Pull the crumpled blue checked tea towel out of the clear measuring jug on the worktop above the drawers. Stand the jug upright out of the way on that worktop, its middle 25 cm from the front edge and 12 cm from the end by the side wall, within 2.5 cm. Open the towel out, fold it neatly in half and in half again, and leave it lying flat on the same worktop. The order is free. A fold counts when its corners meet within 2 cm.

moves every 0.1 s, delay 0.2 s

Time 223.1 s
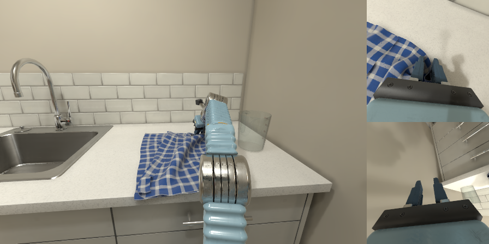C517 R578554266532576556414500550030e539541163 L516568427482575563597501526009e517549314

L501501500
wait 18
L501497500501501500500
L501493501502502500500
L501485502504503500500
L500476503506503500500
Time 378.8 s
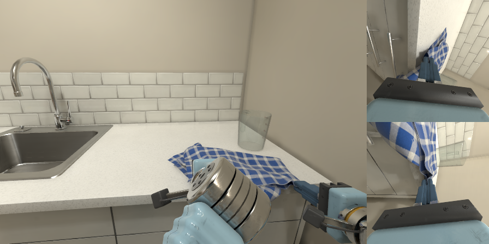C517 R573568333498522598500402522010e556550198 L507564334496553585497415553003e465571230

R500501498
hold
hold
hold
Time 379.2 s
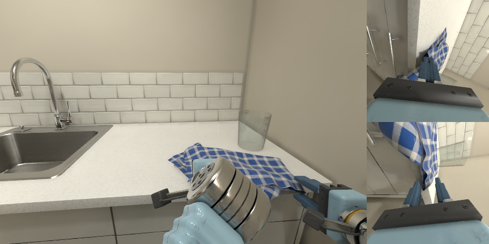C517 R573569333498522598500402522038e557550198 L507564334496553585497415553003e465571230

R498499500498500500506
R496499500496500500500
R494499501494500499500
R493499500492500499500
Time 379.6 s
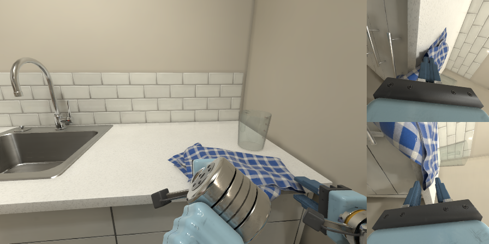C517 R573570333498524597500403524044e554549199 L507564334496553585497415553003e465571230

R492498501490500500500
R492498500490500500500
R493500502491500500500
R494502502492501499500
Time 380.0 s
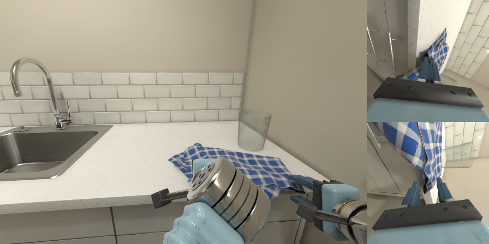C517 R570570334498535594499406535044e544547204 L507564334496553585497415553003e465571230

R493504504492501499500
R493503504493500500500
R495502503494500500500
R497501502496500500500
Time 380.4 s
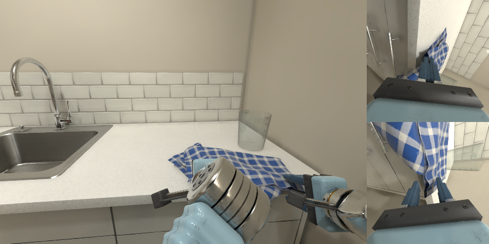C517 R567571335499545589499411545044e539548209 L507564334496553585497415553003e465571230

R498500500
hold
hold
hold
